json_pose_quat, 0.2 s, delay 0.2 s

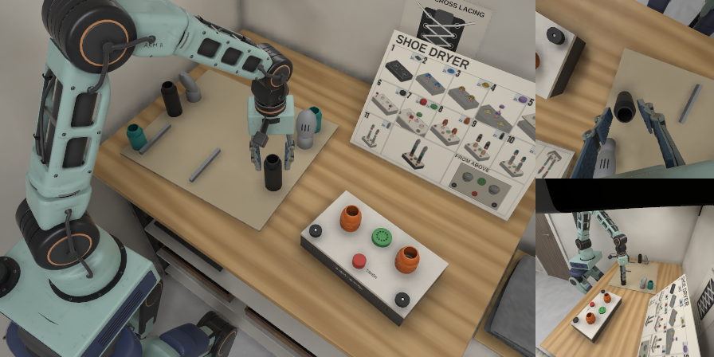R 451 -166 900, 0 0 -100, -52 85 0, 55. Base. Camera -115 -528 1746, 49 33 -81, 52 -86 -4
{"arm": {"position": [0.451, -0.166, 0.900], "rotation": [0.000, -0.273, 0.962, 0.002], "gripper": 0.055}, "base": [0.000, 0.000, 0.000]}

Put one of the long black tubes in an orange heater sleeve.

{"arm": {"position": [0.452, -0.166, 0.868], "rotation": [0.002, -0.273, 0.962, 0.001]}}
